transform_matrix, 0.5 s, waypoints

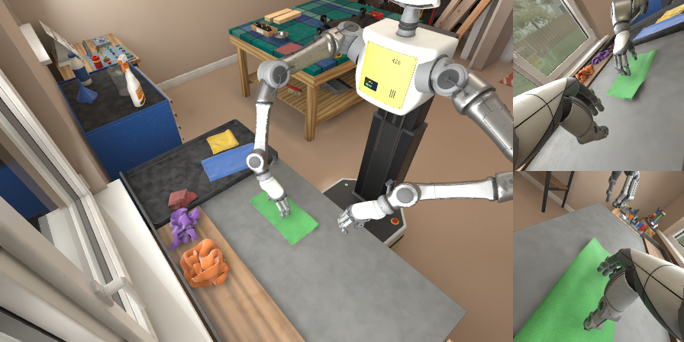R 652 -20 29, 0 1 -100, -1 100 1, 95, tips 10 -5 134, 25 107 135, 7 107 136, -11 107 131. L 552 276 124, 15 -10 -98, -81 56 -18, 30, tips 15 -28 134, 25 -74 135, 7 -74 135, -11 -74 131. Base. Camera 1138 607 1061, -37 -59 -72, -81 59 -7
right matrix: -1.000 -0.013 -0.004 0.652 -0.013 1.000 0.014 -0.020 0.003 0.014 -1.000 0.029; gripper: 0.095; thumb: 0.010 -0.005 0.134; index: 0.025 0.107 0.135; middle: 0.007 0.107 0.136; ring: -0.011 0.107 0.131
left matrix: -0.568 -0.809 0.151 0.552 -0.823 0.559 -0.100 0.276 -0.003 -0.181 -0.983 0.124; gripper: 0.030; thumb: 0.015 -0.028 0.134; index: 0.025 -0.074 0.135; middle: 0.007 -0.074 0.135; ring: -0.011 -0.074 0.131
base: 0.000 0.000 0.000

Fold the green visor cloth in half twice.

right matrix: -1.000 -0.009 -0.003 0.652 -0.009 1.000 0.016 -0.020 0.002 0.016 -1.000 0.022; thumb: 0.010 -0.004 0.133; index: 0.025 0.106 0.135; middle: 0.007 0.106 0.136; ring: -0.011 0.106 0.131
left matrix: -0.568 -0.810 0.147 0.552 -0.823 0.558 -0.101 0.276 0.000 -0.178 -0.984 0.124; gripper: 0.031; index: 0.025 -0.074 0.136; ring: -0.011 -0.075 0.132
